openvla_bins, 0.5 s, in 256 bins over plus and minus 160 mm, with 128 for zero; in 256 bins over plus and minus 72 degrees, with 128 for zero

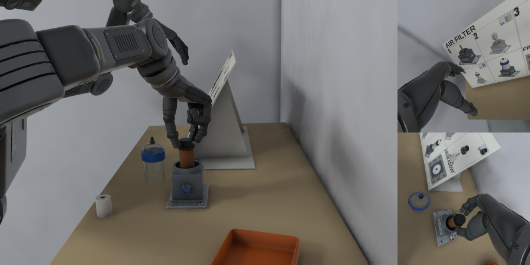R -26 11 834, 4 96 26, 70 -22 68, 36, tips 15 21 124, 24 73 126, 6 72 125, -10 41 61, -22 39 57. L -100 -219 1281, 4 96 26, -97 10 -21, 96, tips 15 12 123, 21 -106 124, 4 -106 125, -13 -107 122, -28 -104 102. Base. Camera 357, -4 -96 -26

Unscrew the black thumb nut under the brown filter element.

128 128 128 132 218 153 96 128 128 128 128 128 128 128 128 128 128 128 130 128 128 128 128 128 128 128 128 128 255 128 128 128 128 128 128 128 128 128 128 128 128 128 128 128 128 128 128
